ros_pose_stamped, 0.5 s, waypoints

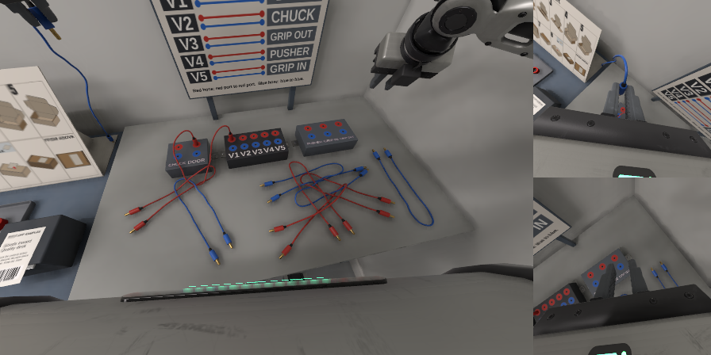R 509 -302 227, 55 -15 -82, -26 -97 0, 24. L 464 305 376, 57 41 -71, 61 -79 3, 12. Base. Head -3 57. Camera 109 -4 461, 54 -3 -84, -6 -100 0
right_pose: {position: {x: 0.5094, y: -0.3025, z: 0.2275}, orientation: {x: 0.946, y: -0.126, z: 0.297, w: 0.040}}
right_gripper: {position: 0.0235}
left_pose: {position: {x: 0.4644, y: 0.3048, z: 0.3761}, orientation: {x: -0.873, y: -0.305, z: -0.365, w: 0.109}}
left_gripper: {position: 0.0117}
base: {forward: 0.0000, left: 0.0000, turn_left: 0.000}
head: {pan: -0.059, tilt: 1.001}

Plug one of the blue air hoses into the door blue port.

right_pose: {position: {x: 0.5094, y: -0.3025, z: 0.2273}, orientation: {x: 0.946, y: -0.126, z: 0.297, w: 0.040}}
left_pose: {position: {x: 0.4521, y: 0.2157, z: 0.2058}, orientation: {x: -0.881, y: -0.125, z: -0.453, w: 0.061}}
left_gripper: {position: 0.0000}
base: {forward: -0.0001, left: 0.0000, turn_left: 0.000}
head: {pan: -0.057, tilt: 0.998}
